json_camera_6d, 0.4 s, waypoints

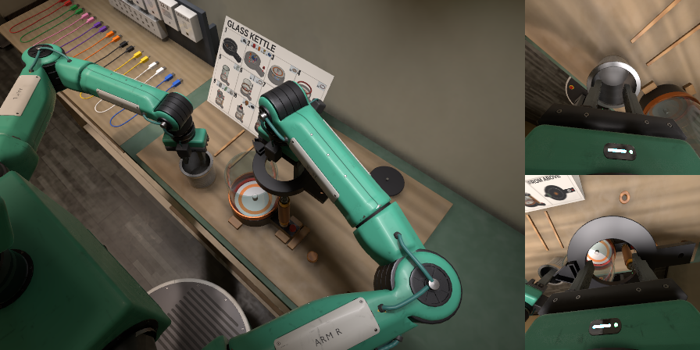R 52 -23 796, 6 51 86, 73 56 -38, 73. L -199 -45 982, 6 51 86, 99 4 -10, 40. Base. Camera 916, -6 -51 -86
{"right": {"position": [0.052, -0.023, 0.796], "rotation": [0.678, -0.654, 0.336, 0.733, 0.563, -0.383], "gripper": 0.073}, "left": {"position": [-0.199, -0.045, 0.982], "rotation": [0.084, -0.857, 0.508, 0.995, 0.041, -0.096], "gripper": 0.040}, "base": [0.000, 0.000, 0.000]}

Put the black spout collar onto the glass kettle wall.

{"right": {"position": [0.003, -0.028, 0.803], "rotation": [0.678, -0.654, 0.337, 0.733, 0.563, -0.382], "gripper": 0.080}, "left": {"position": [-0.200, -0.045, 0.982], "rotation": [0.084, -0.858, 0.507, 0.995, 0.041, -0.096], "gripper": 0.040}, "base": [0.000, 0.000, 0.000]}
